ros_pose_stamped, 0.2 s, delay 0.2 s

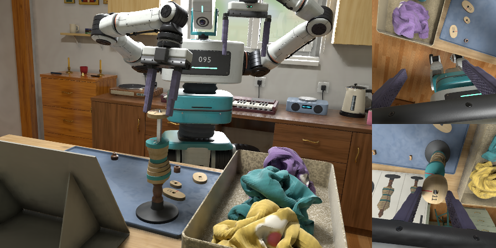R 600 -176 311, 28 -14 -95, 44 90 0, 55. L 281 120 455, 0 0 -100, 0 -100 0, 128. Base. Camera 1514 -179 514, -96 8 -25, 7 100 4
right_pose: {position: {x: 0.5997, y: -0.1764, z: 0.3105}, orientation: {x: 0.223, y: 0.962, z: -0.037, w: 0.155}}
right_gripper: {position: 0.0548}
left_pose: {position: {x: 0.2806, y: 0.1200, z: 0.4545}, orientation: {x: 1.000, y: 0.000, z: 0.000, w: 0.001}}
left_gripper: {position: 0.1280}
base: {forward: 0.0000, left: 0.0000, turn_left: 0.000}

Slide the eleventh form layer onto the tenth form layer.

right_pose: {position: {x: 0.5991, y: -0.1765, z: 0.3047}, orientation: {x: 0.223, y: 0.962, z: -0.036, w: 0.155}}
right_gripper: {position: 0.0449}
left_pose: {position: {x: 0.2805, y: 0.1200, z: 0.4545}, orientation: {x: 1.000, y: 0.000, z: 0.000, w: 0.000}}
base: {forward: -0.0001, left: 0.0000, turn_left: 0.000}
